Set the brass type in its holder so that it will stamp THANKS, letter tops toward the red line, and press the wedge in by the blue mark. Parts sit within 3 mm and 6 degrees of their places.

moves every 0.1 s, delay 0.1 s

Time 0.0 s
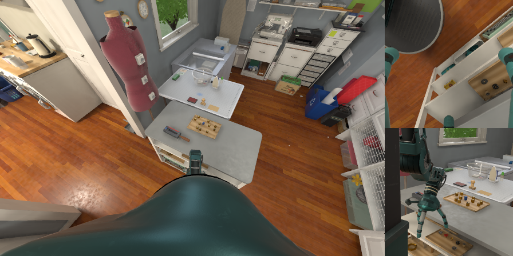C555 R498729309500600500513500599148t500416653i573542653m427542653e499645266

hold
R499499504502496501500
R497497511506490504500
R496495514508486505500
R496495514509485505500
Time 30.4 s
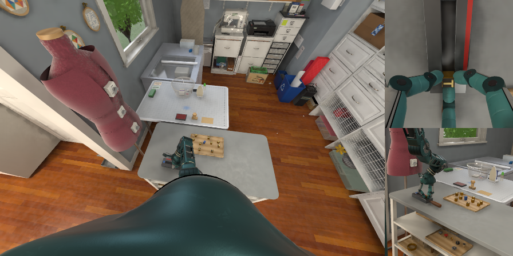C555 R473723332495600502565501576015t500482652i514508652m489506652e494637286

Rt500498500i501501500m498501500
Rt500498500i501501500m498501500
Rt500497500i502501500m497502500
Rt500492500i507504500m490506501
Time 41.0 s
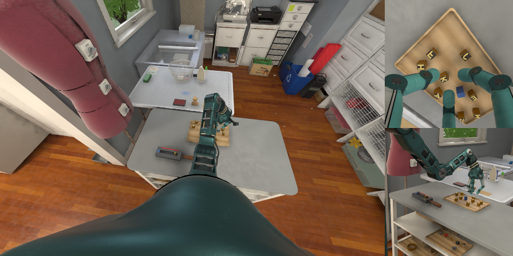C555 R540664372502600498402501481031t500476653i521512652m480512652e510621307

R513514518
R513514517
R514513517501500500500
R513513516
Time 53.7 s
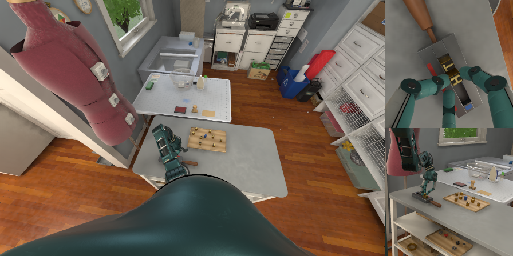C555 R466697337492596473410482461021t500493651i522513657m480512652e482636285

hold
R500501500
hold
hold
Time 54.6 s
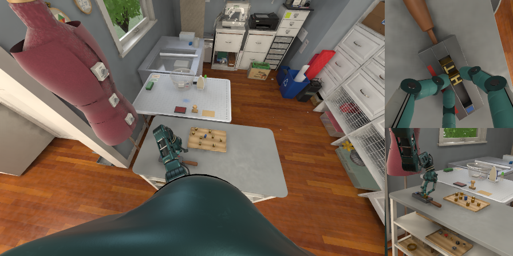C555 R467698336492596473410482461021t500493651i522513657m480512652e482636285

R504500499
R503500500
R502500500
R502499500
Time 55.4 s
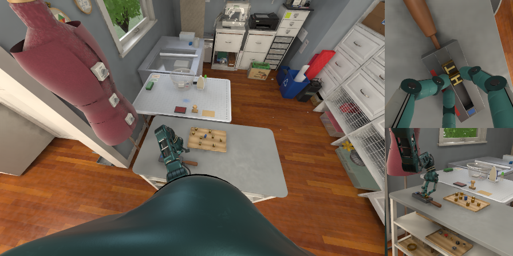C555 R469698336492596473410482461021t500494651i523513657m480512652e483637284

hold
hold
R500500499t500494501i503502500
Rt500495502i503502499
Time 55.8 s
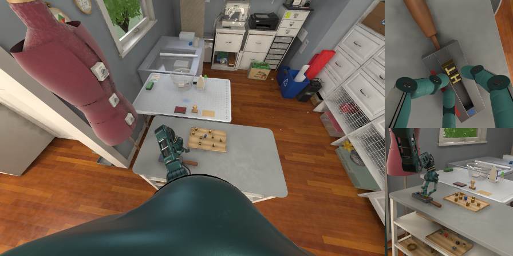C555 R469698336492596473410482461026t500490650i526515657m480512652e483637284

Ri503502499
Rt500499501i503502499
Ri503502499
hold
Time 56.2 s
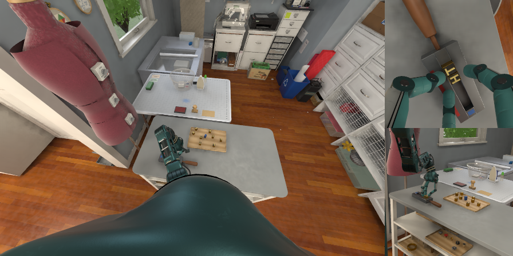C555 R469698336492596473410482461032t500485652i529517656m480512652e483637284

Ri501501499
Ri500500499
hold
Ri499499498
R500498500
R500496501i498499498
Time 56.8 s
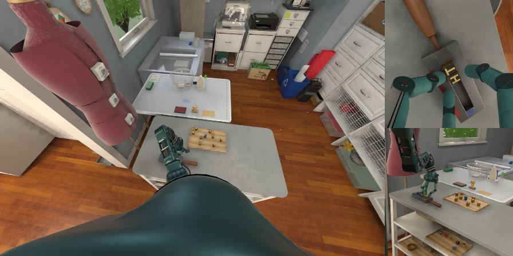C555 R469698336492596473410482461032t500485652i530517653m480512652e483637284

R500494500
R500491500i499500500
R500487500
R500485500
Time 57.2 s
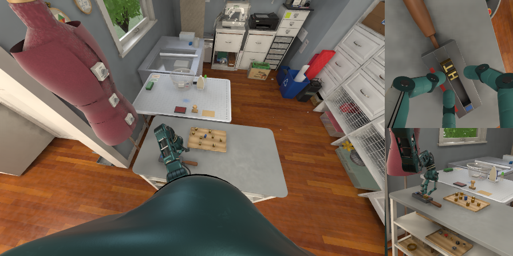C555 R469695336492596473410482461031t500485652i528516652m480512652e483637284

R500490500
hold
hold
hold
R504498503503506502500t500490500i493496500
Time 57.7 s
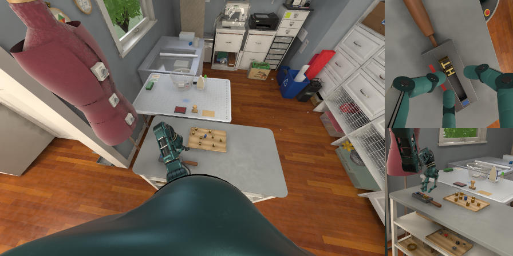C555 R469691336492596473410482461031t500485652i528516652m480512652e483637284

R508496506506512505500
R510495507507515506500
R510495506507515506500
R510495506508515505500
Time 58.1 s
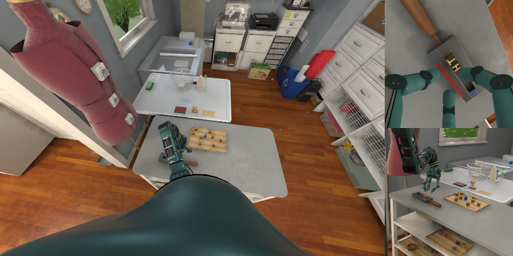C555 R472689339480597486405477478032t500476652i522513652m480512652e487639282

R509496506507516505500
R509495507507516505500
R509496506506515505500
R509496506506515505500
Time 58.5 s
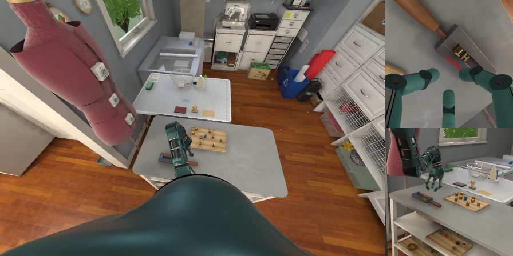C555 R476687342472596500404472496032t500475652i522512652m480512652e490640279

R509496506506516505500
R510496506506516505500
R509496507506515506500
R509496507505516506500
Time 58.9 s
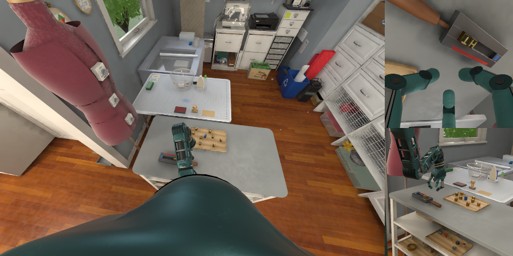C555 R479685345466593517408464516032t500475652i522512652m480512652e493641276

R509496506505516505500
R509497506505516505500
R509497506505516505500
R508497506505516505500
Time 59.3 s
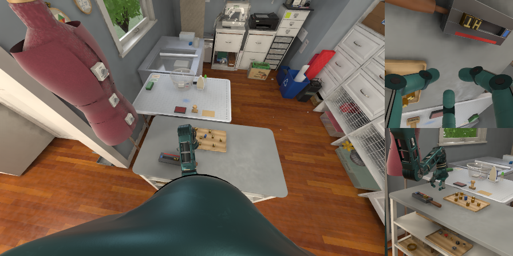C555 R483684349465588532418454535032t500475652i522512652m480512652e496642273

R508497506504516505500
R508498506504516505500
R508498506504516505500
R508497506504517505500
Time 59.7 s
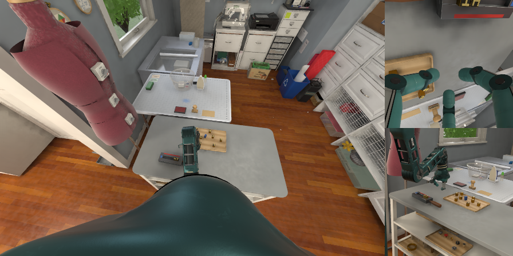C555 R487683352468583546432446550032t500475652i522512652m480512652e497643271

R508496507504517505500
R508496507503516506500
R508497507503516506500
R508497507503517505500
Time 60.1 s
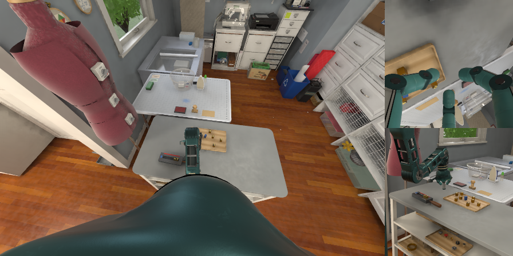C555 R491681355475578558452438562032t500475652i522512652m480512652e498644270

R508497506503517505500
R508497506502516506500
R508497506502516506500
R508497507502516505500
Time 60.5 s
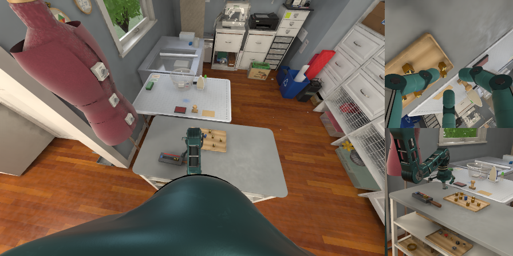C555 R495679358484573566474432569032t500475652i522512652m480512652e499644269

R507497507502517505500
R507497507502517506500
R507498506501516506500
R507498506501516506500
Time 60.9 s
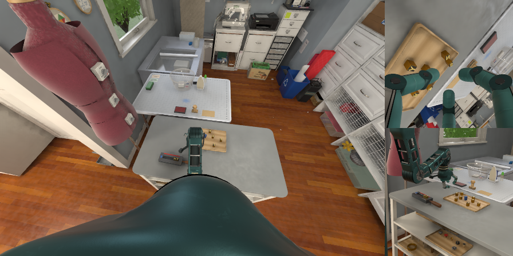C555 R498678362496571571498429571032t500475652i522512652m480512652e499644270

R507497507501516506500
R507497507501517506500
R507498507501517506500
R507498507501516506500
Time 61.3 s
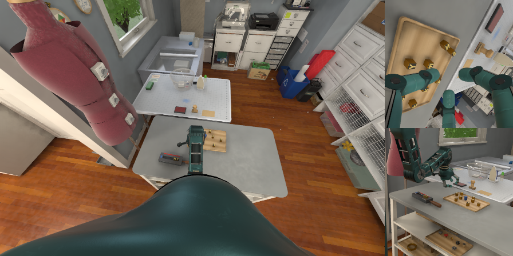C555 R502677365508570571523429567032t500475652i522512652m480512652e499643272

R507497507500516506500
R508497507500516506500
R508498507500516506500
R507499508500517506500
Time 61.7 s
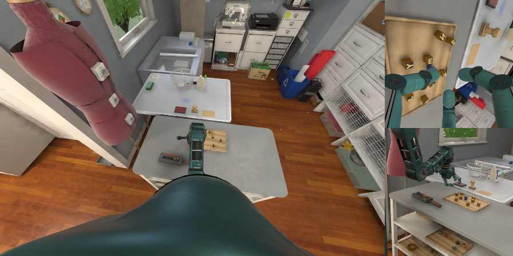C555 R505676368519571568545432558032t500475652i522512652m480512652e500642275

R506499507499517507500
R507498507499516507500
R508497507500516507500
R507497507500516507500
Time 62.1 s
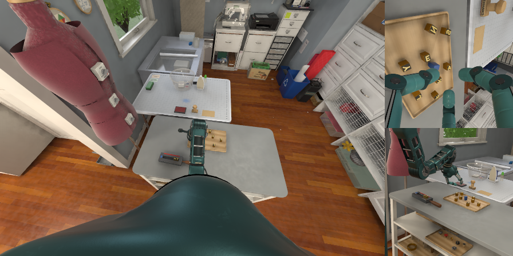C555 R509675371529574560567439543032t500475652i522512652m480512652e501640280

R507497508499516507500
R507498508498516507500
R507498508499516507500
R508498507499516507500
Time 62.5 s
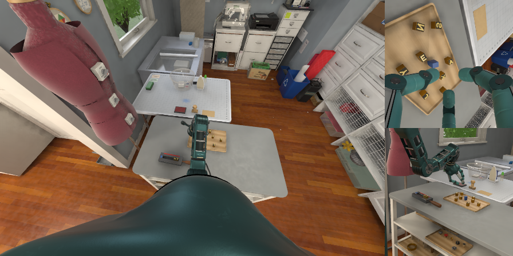C555 R512674374535579551582448525032t500475652i522512652m480512652e502637286

R508498507498515507500
R508498507498515508500
R508498507498516508500
R508498508498516508500
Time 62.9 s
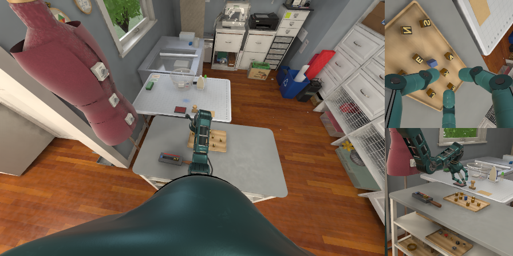C555 R516674377536584541590457508032t500475652i522512652m480512652e503635290

R508498508498515508500
R508498507498515508500
R508498507498515508500
R508498507498515508500
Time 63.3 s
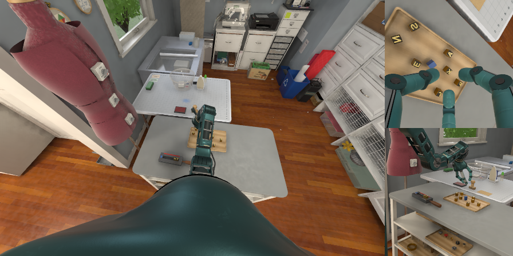C555 R519673380534589529594469487032t500475652i522512652m480512652e506631296

R508498507498516508500
R509498507498515508500
R509498508497515509500
R509499508497515509500
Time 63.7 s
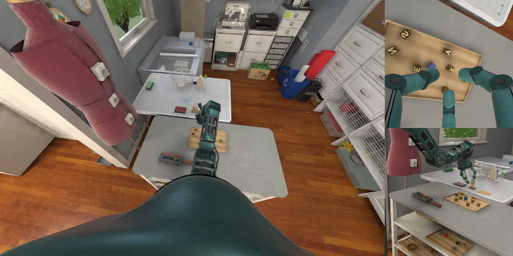C555 R523673383527595517591481463032t500475652i522512652m480512652e511625303

R508499507498515509500
R508499506498514509500
R509499507497514509500
R509499507497515510500
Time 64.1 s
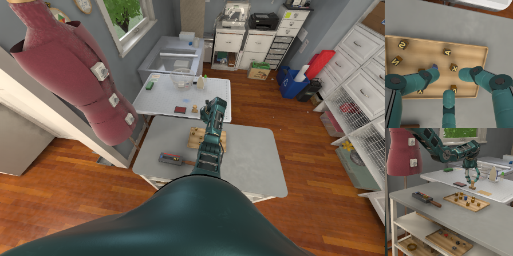C555 R526672385517598509584490447032t500475652i522512652m480512652e514620307

R509499507497515510500
R509499507497514509500
R508499507497513509500
R504499504499508506500
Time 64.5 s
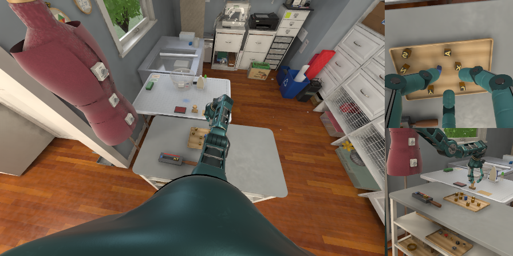C555 R529672388504600501571498429032t500475652i522512652m480512652e519613312

hold
R500500500
R500500500
hold
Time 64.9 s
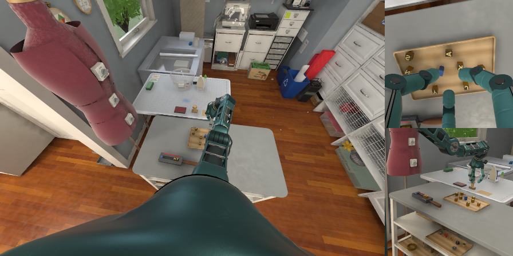C555 R530672389500600500568500426032t500475652i522512652m480512652e521610313

R500505500e500504500
R500512500e500511500
R500519500e500517501
R500524500e500519501
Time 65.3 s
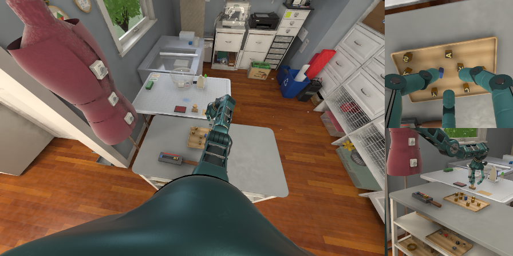C555 R530673389500600500568500426032t500475652i522512652m480512652e521609313

R500524500e500519501
R500520500e500519501
R500517500e500519500
R500517500e500519500
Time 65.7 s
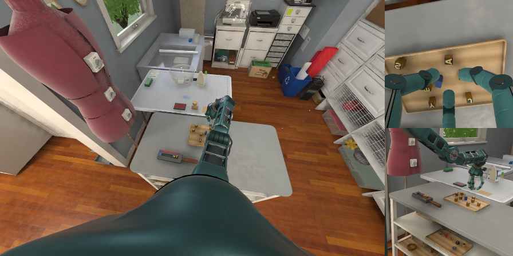C555 R530674389500600500568500426032t500475652i522512652m480512652e521610313

R500519500e500519501
R500518500e500519500
R500514500e500519500
R500507500e500514500
